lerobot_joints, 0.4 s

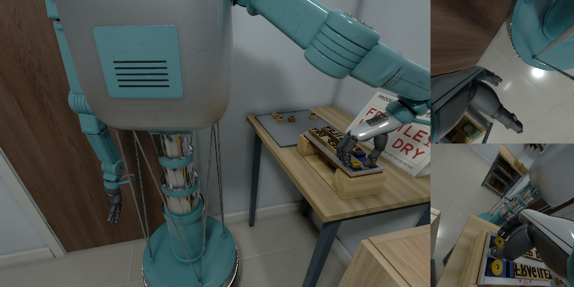R joints -64 25 62 79 87 -103 -155, -134 -534 903, 0 0 -100, 8 100 0, 32, tips 15 23 124, 21 71 125, 4 71 125. L joints -9 4 -8 23 -7 -31 28, -74 279 542, -82 -3 -57, -54 -29 79, 96, tips 15 12 123, 21 -106 124, 4 -106 125. Torso joints 418. Base. Camera -648 -204 1268, 85 8 -52, 8 -100 -3
{"right_j1.pos": -63.5, "right_j2.pos": 24.6, "right_j3.pos": 62.5, "right_j4.pos": 78.7, "right_j5.pos": 87.3, "right_j6.pos": -103.4, "right_j7.pos": -154.5, "right_grip.pos": 34, "right_thumb_x.pos": 15.3, "right_thumb_y.pos": 23.3, "right_thumb_z.pos": 124.2, "right_index_x.pos": 21.1, "right_index_y.pos": 70.6, "right_index_z.pos": 125.4, "right_middle_x.pos": 3.6, "right_middle_y.pos": 70.6, "right_middle_z.pos": 125.4, "left_j1.pos": -9.1, "left_j2.pos": 4.3, "left_j3.pos": -7.9, "left_j4.pos": 23.0, "left_j5.pos": -6.9, "left_j6.pos": -30.9, "left_j7.pos": 27.9, "left_grip.pos": 100, "left_thumb_x.pos": 15.2, "left_thumb_y.pos": 12.0, "left_thumb_z.pos": 123.1, "left_index_x.pos": 21.2, "left_index_y.pos": -105.7, "left_index_z.pos": 124.2, "left_middle_x.pos": 4.1, "left_middle_y.pos": -106.2, "left_middle_z.pos": 125.3, "t1.pos": 418.2, "forward.pos": 0.0, "left.pos": 0.0, "turn_left.pos": 0.0}

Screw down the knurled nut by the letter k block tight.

{"right_j1.pos": -64.8, "right_j2.pos": 25.3, "right_j3.pos": 61.2, "right_j4.pos": 78.6, "right_j5.pos": 89.0, "right_j6.pos": -101.9, "right_j7.pos": -154.5, "right_grip.pos": 22, "right_thumb_x.pos": 15.3, "right_thumb_y.pos": 29.3, "right_thumb_z.pos": 124.2, "right_index_x.pos": 21.1, "right_index_y.pos": 63.6, "right_index_z.pos": 125.5, "right_middle_x.pos": 3.6, "right_middle_y.pos": 63.6, "right_middle_z.pos": 125.4, "left_j1.pos": -8.8, "left_j2.pos": 4.3, "left_j3.pos": -7.9, "left_j4.pos": 22.4, "left_j5.pos": -7.0, "left_j6.pos": -30.6, "left_j7.pos": 28.0, "left_grip.pos": 100, "left_thumb_x.pos": 15.2, "left_thumb_y.pos": 12.0, "left_thumb_z.pos": 123.1, "left_index_x.pos": 21.2, "left_index_y.pos": -105.6, "left_index_z.pos": 124.2, "left_middle_x.pos": 4.1, "left_middle_y.pos": -106.2, "left_middle_z.pos": 125.3, "t1.pos": 418.5, "forward.pos": 0.0, "left.pos": 0.0, "turn_left.pos": 0.0}
